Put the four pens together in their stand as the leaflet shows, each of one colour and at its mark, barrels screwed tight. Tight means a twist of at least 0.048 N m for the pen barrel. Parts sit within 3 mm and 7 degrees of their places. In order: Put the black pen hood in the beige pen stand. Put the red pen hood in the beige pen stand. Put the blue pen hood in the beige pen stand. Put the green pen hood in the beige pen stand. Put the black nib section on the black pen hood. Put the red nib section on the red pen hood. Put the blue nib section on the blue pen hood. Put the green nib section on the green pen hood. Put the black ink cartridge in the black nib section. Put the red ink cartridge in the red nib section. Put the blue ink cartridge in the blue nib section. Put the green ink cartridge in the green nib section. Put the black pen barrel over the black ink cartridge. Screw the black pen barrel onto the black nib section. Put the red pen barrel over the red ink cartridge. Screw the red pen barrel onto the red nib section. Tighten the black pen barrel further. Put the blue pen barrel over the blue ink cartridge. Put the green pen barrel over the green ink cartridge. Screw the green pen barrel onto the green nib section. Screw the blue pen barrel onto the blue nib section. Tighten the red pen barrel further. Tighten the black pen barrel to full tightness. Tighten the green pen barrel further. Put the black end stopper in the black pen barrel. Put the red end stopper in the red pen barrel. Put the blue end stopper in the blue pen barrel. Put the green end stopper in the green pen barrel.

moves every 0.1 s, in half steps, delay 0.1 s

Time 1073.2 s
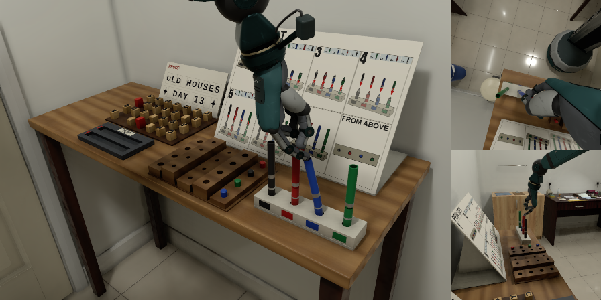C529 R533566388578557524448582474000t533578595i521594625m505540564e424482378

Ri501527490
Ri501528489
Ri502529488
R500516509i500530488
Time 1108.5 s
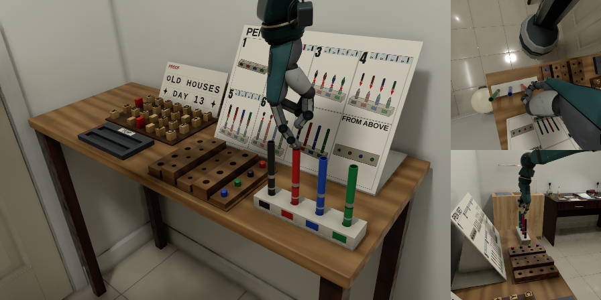C529 R537562392575566497435575509000t533578595i529610621m505540564e430490382

hold
R500500500
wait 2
R499502503
R500504504
R500506504
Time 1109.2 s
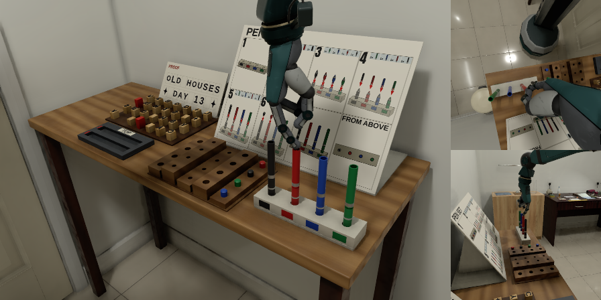C529 R536563393575566497435575509000t533578595i529610621m505540564e430490382

R501508502
R500508500
R499508498
R499508498
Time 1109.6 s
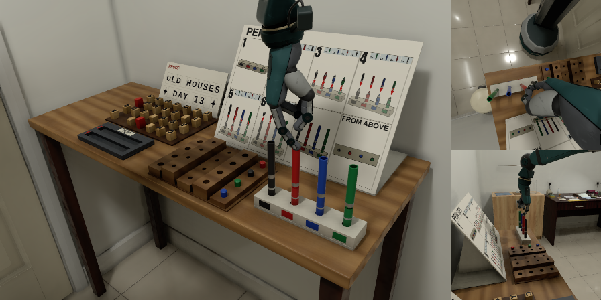C529 R537564393575566497435575509000t533578595i528609622m505540564e430491382

R500508500
R502508499
R502510499
R499510498i501504499
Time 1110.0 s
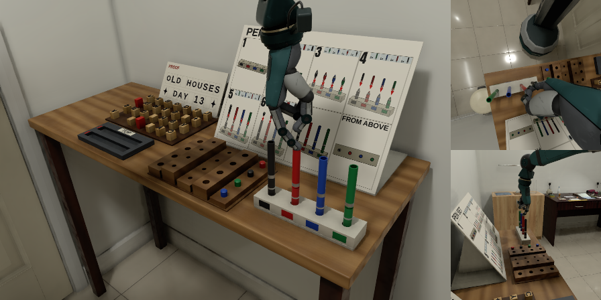C529 R536564393575566497434575509000t533578595i528606622m505540564e430491382

R495510498i501505498
R489510496500500496500i501507498
R487510495i501508497
R483510493501500493500i501510497
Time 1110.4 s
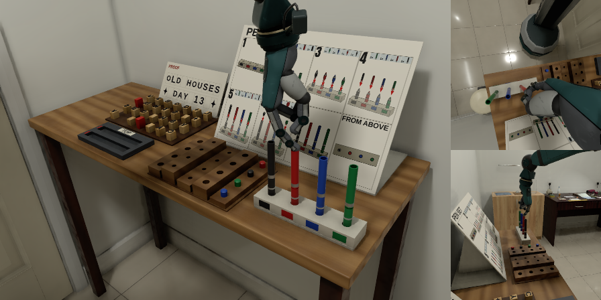C529 R534565393576565497435576509000t533578595i528604623m505540564e429489382

R484512494
R482514495502500495500i501511496
R484514494500500496500
R487514495500500496500
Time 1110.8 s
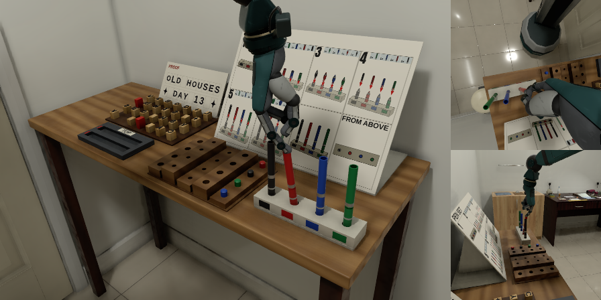C529 R531565392577563497437577510000t533578595i528605623m505540564e425484381

R492514497
R497514499i503513495
hold
Ri503514494
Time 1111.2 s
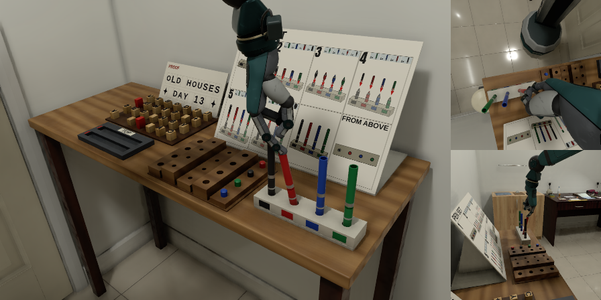C529 R529565391578562497438578510000t533578595i528604623m505540564e423482380

Ri503515494
Ri503516493
Ri503517493
hold
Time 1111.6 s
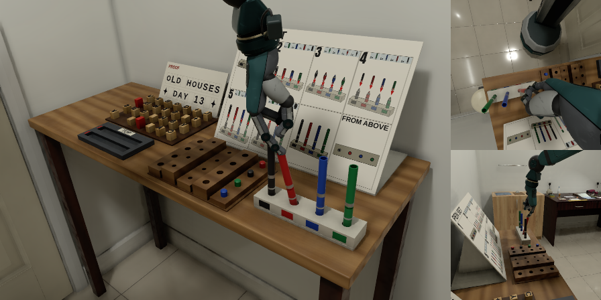C529 R529565391578562497438578510000t533578595i528606623m505540564e423482380

Ri503516492
R503516496501504497500i503514493
R500518487508526498500
R498520477513550498500i503515492
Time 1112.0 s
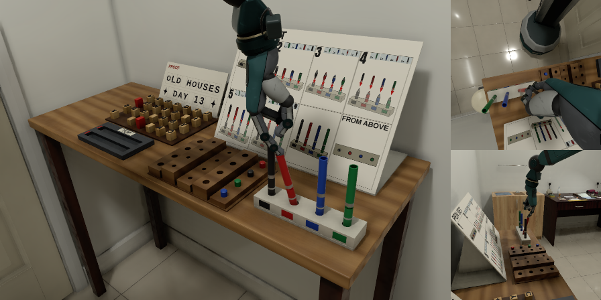C529 R529565391578562496438578512000t533578595i528609622m505540564e423482380

R496522469517562498500
R495522467517564498500i504516492
R492522466517566498500
R491524464517566498500
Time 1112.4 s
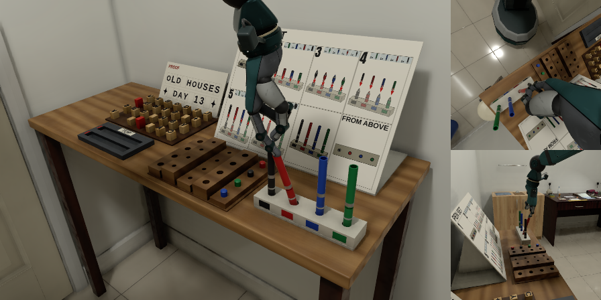C529 R527565385570565470451574545000t533578595i528609621m505540564e423482379

R490524465517566498500
R487526464517564498500i505514494
R487526464518564500500
R487528464516564501500i506513493
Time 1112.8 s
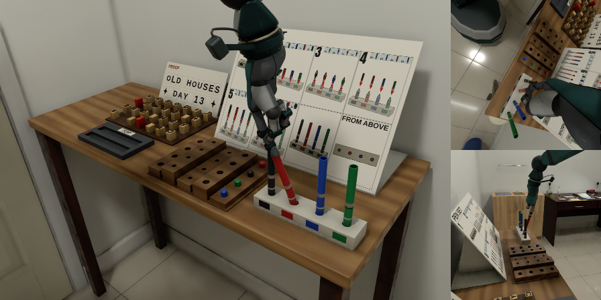C529 R523566379548571448483565574000t533578595i527611622m505540564e423481378

R485528465516564501500i506514492
R483528466518564500500i506513493
R480528468518564500500i507513492
R479528470516564501500i507511493
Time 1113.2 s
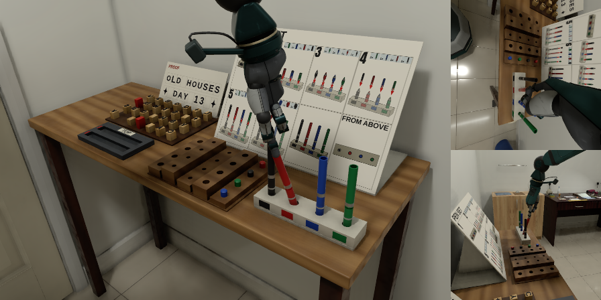C529 R517568377521579442519555581000t533578595i528614621m505540564e422480376

R480530472517564503500i506509494
R479530475517564503500i506508494
R477530476517564503500i505507495
R476530478517564503500i504505496
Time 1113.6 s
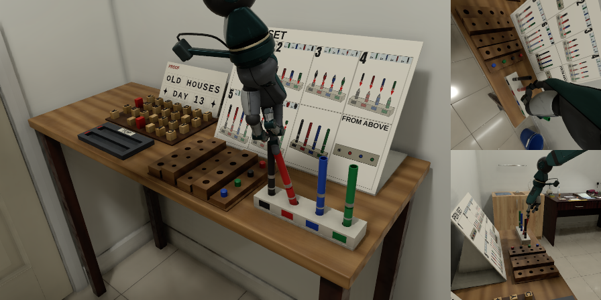C529 R513569377499585448551545573000t533578595i530616618m505540564e420479376

R476528483518564505500i504503498
R477528485519564506500i503501500
R479526488519562506500
R479526494519562506500i501498501
